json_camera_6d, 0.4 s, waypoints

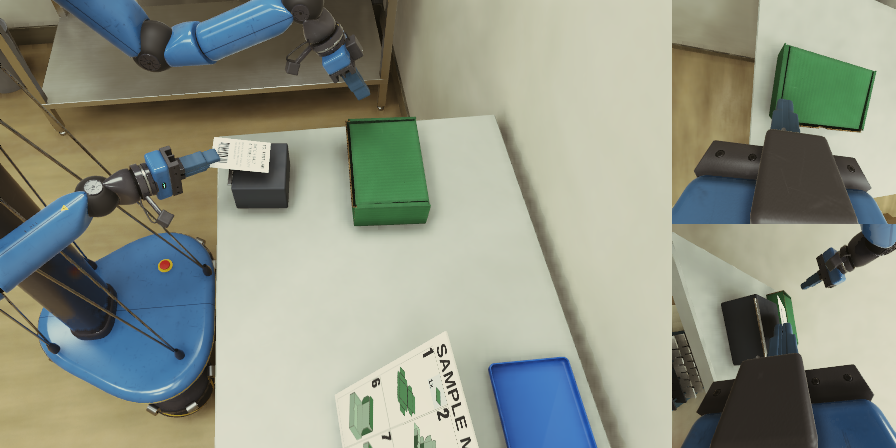R -245 -131 1045, 85 -36 39, 17 -51 -84, 0. L 53 -276 1098, 50 56 66, 4 75 -66, 0. Base. Camera 1827, 0 -52 -86
{"right": {"position": [-0.245, -0.131, 1.045], "rotation": [-0.505, -0.779, 0.373, 0.166, -0.512, -0.843], "gripper": 0.000}, "left": {"position": [0.053, -0.276, 1.098], "rotation": [0.863, -0.357, -0.357, 0.038, 0.751, -0.659], "gripper": 0.000}, "base": [0.000, 0.000, 0.000]}

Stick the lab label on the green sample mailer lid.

{"right": {"position": [-0.245, -0.135, 1.039], "rotation": [-0.504, -0.781, 0.370, 0.175, -0.511, -0.841], "gripper": 0.000}, "left": {"position": [0.053, -0.276, 1.098], "rotation": [0.863, -0.357, -0.357, 0.038, 0.751, -0.659], "gripper": 0.000}, "base": [0.000, 0.000, 0.000]}
